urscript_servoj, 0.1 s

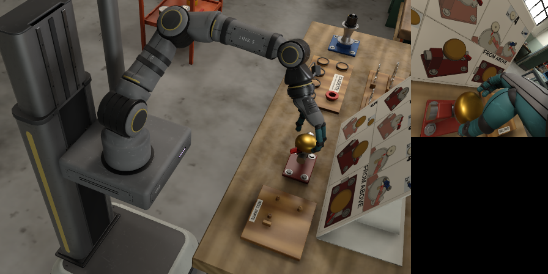R joints -83 51 -90 90 30 60 38, 518 128 106, -1 1 -100, 77 -64 -1, 64, tips 12 1 104, 18 78 105, 3 78 105. Torso joints 428. Base. Camera 561 -701 855, -26 67 -70, 92 40 4
servoj([-1.4441, 0.8965, -1.5775, 1.5722, 0.5237, 1.0515, 0.6633])
rq_move(51)
set_thumb([0.012, 0.001, 0.104])
set_index([0.018, 0.078, 0.105])
set_middle([0.003, 0.078, 0.105])
set_torso([0.428])
set_base([0.000, 0.000, 0.0000])

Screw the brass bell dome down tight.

servoj([-1.4999, 0.5205, -1.4542, 1.7799, 0.5102, 0.6936, 0.0395])
rq_move(52)
set_base([0.000, 0.000, -0.0001])
